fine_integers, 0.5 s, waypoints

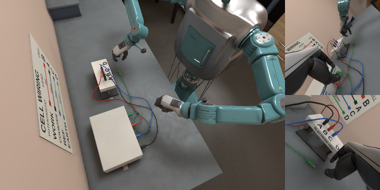R 529 -214 990, -3 -18 -98, 97 -26 2, 13, tips 15 27 124, 15 67 125, 7 44 74. L 547 185 1046, 15 -30 -94, -42 84 -34, 13, tips 15 -27 125, 15 -66 125, 7 -44 74. Base. Camera 832 374 1711, -33 -38 -87, -81 58 6
52936,-21383,98993,23851,18308,-2001,1281,1486,2733,12419,1481,6677,12535,661,4351,7396,54666,18503,104624,-6876,29363,-5152,1297,1485,-2706,12466,1545,-6630,12506,656,-4376,7420,0,0,0

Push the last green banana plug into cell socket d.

54315,-19570,94753,22350,17543,-4620,1253,1466,2774,12386,1451,6686,12525,621,4312,7343,54644,18518,104610,-6875,29363,-5165,1273,1470,-2718,12465,1534,-6608,12499,652,-4384,7439,4,3,-2
